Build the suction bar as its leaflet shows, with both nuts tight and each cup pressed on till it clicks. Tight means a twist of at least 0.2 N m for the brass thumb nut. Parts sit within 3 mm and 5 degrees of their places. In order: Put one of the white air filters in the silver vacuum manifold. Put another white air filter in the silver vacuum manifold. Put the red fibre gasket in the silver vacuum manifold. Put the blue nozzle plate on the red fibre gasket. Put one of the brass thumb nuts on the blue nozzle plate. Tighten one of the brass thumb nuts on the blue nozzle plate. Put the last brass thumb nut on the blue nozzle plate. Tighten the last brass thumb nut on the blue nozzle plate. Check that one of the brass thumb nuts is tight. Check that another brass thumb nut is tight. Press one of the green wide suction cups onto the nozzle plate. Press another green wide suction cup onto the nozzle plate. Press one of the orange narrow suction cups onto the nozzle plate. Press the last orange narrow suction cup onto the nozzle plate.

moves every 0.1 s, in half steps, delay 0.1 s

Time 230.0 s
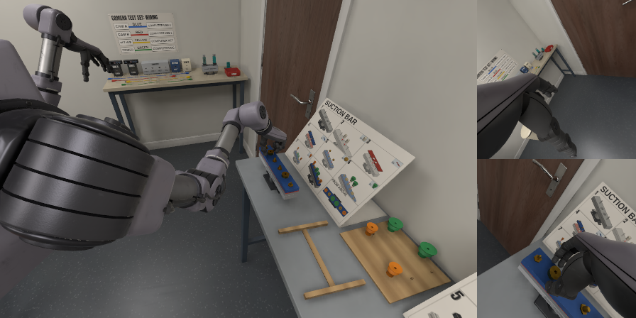C538 R535629429500600500586500551036t515521624i523572625m505572625r489540566l473538559e478599346 L363570475500600500464500407096t515512623i526395624m505394625r484394622l460398603e346581400

R504462488500486500500
R510460472500472500500
R515464447500466500500
R520472429500466500500t500499500i500501500m500501499
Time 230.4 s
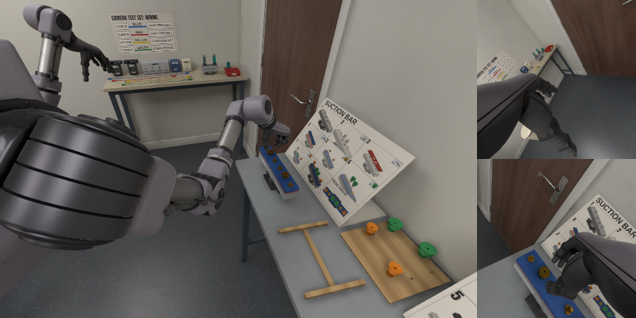C538 R536621425500600501578500563036t515521624i523572625m505572626r489540566l473538559e479601344 L363570475500600500464500407096t515512623i526395624m505394625r484394622l460398603e345581400

R521486413500464500500m500501499
R523498408498464501500m500501500
R522514411498464501500
R518524423498466501500
